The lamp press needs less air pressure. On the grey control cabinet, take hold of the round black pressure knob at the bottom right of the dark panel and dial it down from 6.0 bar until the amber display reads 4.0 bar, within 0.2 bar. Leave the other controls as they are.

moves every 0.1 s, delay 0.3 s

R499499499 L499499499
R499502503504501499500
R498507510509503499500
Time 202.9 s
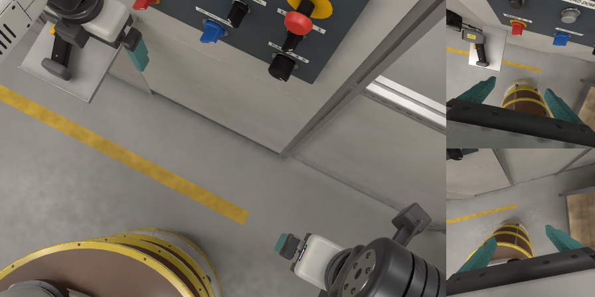C580 R536658237500600500589500455110e488598163 L456671319500600500589500455110e411606243

R496512517514505498500
R495516524516506498500
R494517528517506498500
R495517530517506498500
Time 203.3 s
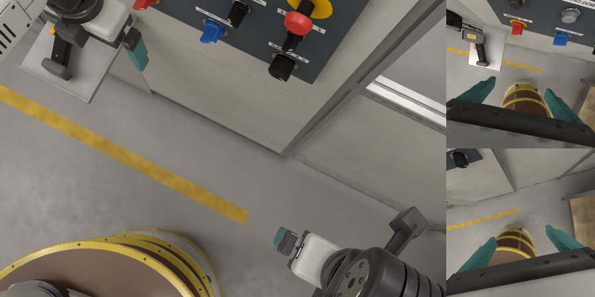C580 R535661241502599512587504451110e486598159 L456671319500600500589500455110e411606244

R495517529517506497500
R494519530518506497500
R493518530518506498500
R493516530518506498500
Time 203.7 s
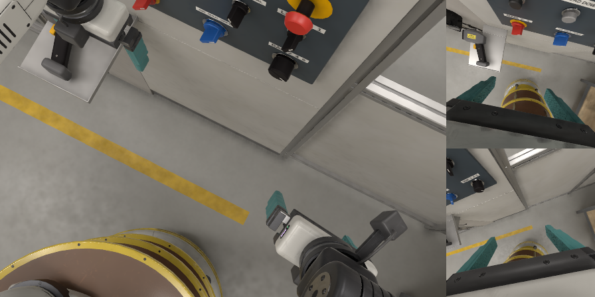C580 R534668253507594533583513446110e483598156 L456671319500600500589500455110e411606244

R493516530518506498500
R493517528517506498460
R493518527517506498500
R493517527518506497500
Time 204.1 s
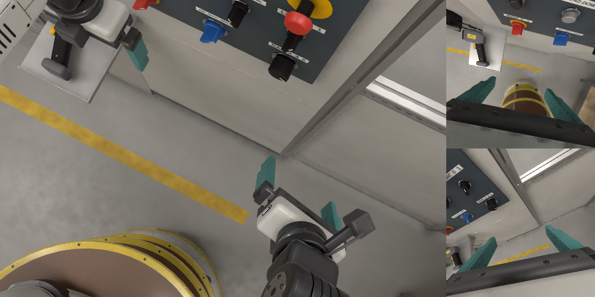C580 R531677268515580557578526443110e482598154 L456671319500600500589500455110e411606244

R494516527518506497500
R494517528518506498500
R494517529518506498500
R492516529517505498500
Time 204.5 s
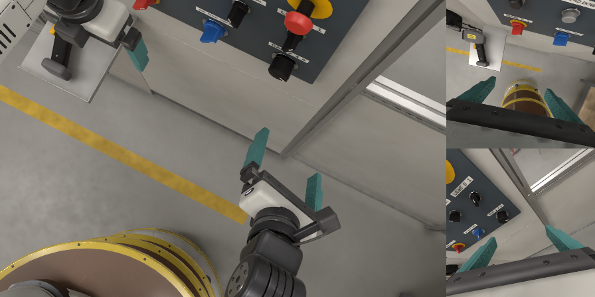C580 R529684279523565572574536444110e484598157 L456671319500600500589500455110e411606244

R492516528517505498500e513507556
R493517527518506498500
R493516527518506497500
R496516524517506498500
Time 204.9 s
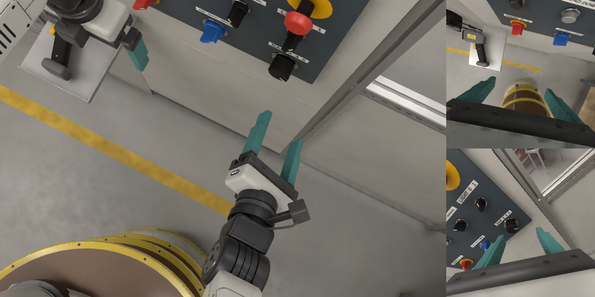C580 R527693294533541585570549449070e492599178 L456671319500600500589500455110e411606243

R496514521517505498500
R496510517518505498500
R496507512516505498500
R496507509511504498500
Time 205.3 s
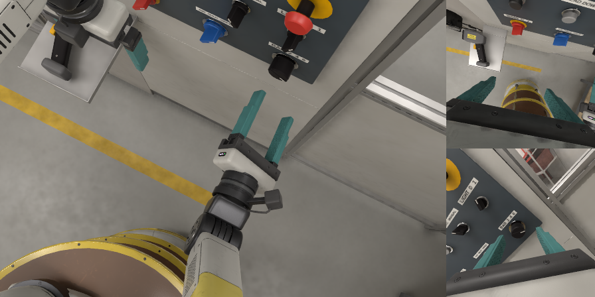C580 R525700305542517589568559457070e496608206 L456671319500600500589500455110e411606243

R497504505507502499500
R499501501
hold
hold
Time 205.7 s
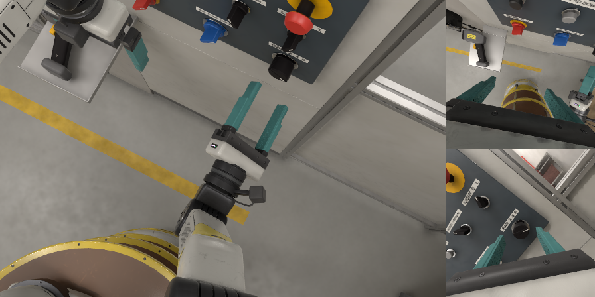C580 R524703310547502588567564463070e497617221 L456671319500600500589500455110e411606243

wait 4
R499499498
hold
hold
R500499501
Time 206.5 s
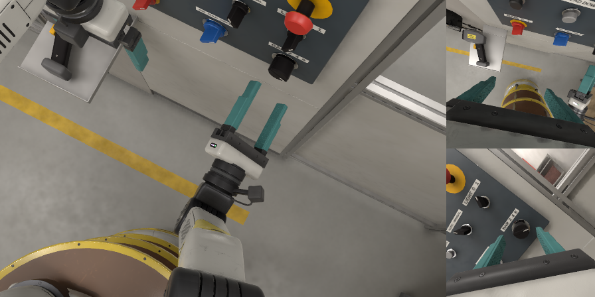C580 R524703310547500588567564464070e497619224 L456671319500600500589500455110e411606243

R503500508
R507501515500499500500
R509501520
R509500522
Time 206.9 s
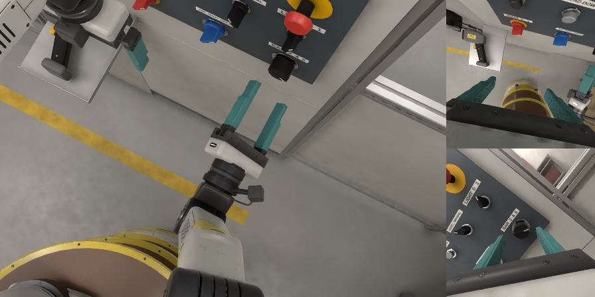C580 R524703311547500588567565464070e498619224 L456671319500600500589500455110e411606243

R509500521
R509501518500499499460
R507499511
R503498504500500500500
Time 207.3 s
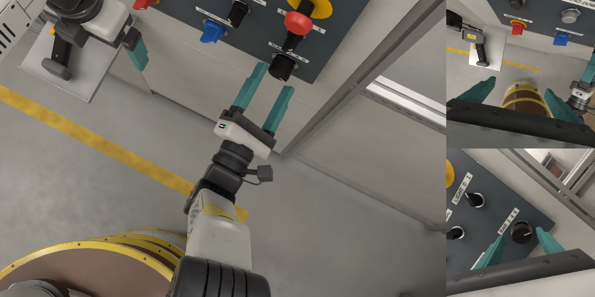C580 R529703321546500589568565465070e499622227 L456671319500600500589500455110e411606243

hold
hold
hold
hold
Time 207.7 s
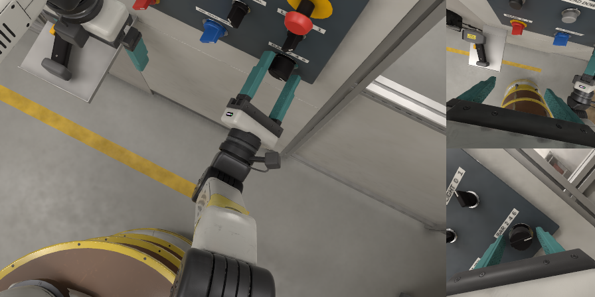C580 R531703325546500589568564465060e500623228 L456671319500600500589500455110e411606243

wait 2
R499498500493500486500
R499498500486500470500
R499498500481500460500
R499498500478500454500
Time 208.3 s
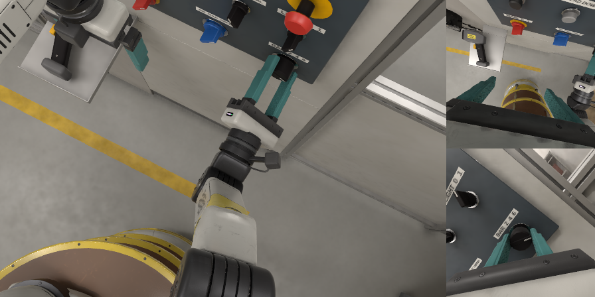C580 R531704324546500589570562464045e499623228 L456671319500600500589500455110e411606243

R499498500476500452500
R500499500476500451500
R500499500476501451500
R500498500477501452500e466505509
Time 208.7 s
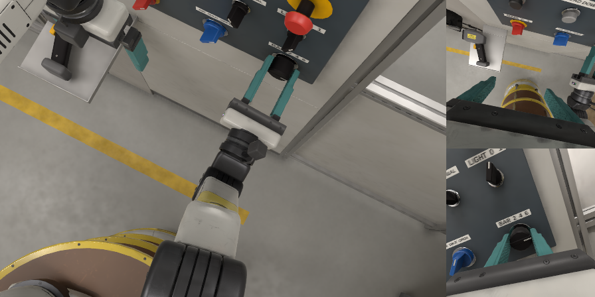C580 R531703325545500589589496455045e489622231 L456671319500600500589500455110e411606243

R500498500478501455500
R500498499480501458500
R501497499484501465500
R501497499488501474500
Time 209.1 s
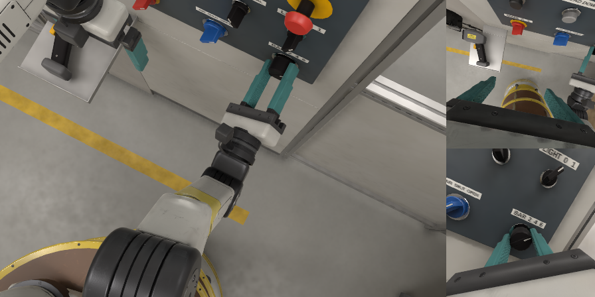C580 R530704325545500589565431467045e479623234 L456671319500600500589500455110e411606243

R502497499493501485500
hold
hold
R502496499501501500530
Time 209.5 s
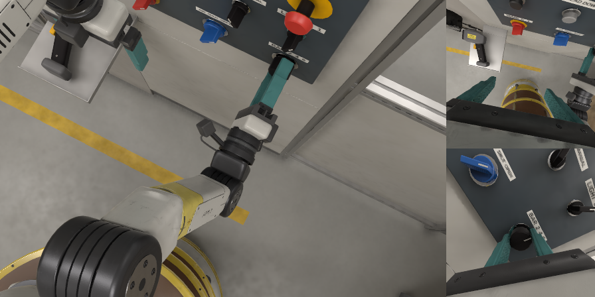C580 R530704325545500589517402492045e467626237 L456671320500600500589500455110e411606243

hold
hold
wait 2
R500500499
R499501497
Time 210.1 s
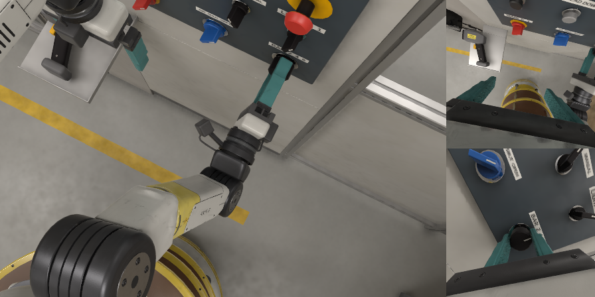C580 R530703325545500589515401492048e467626237 L456671319500600500589500455110e411606243

R494501488
R489501477
R484505468
R480512463
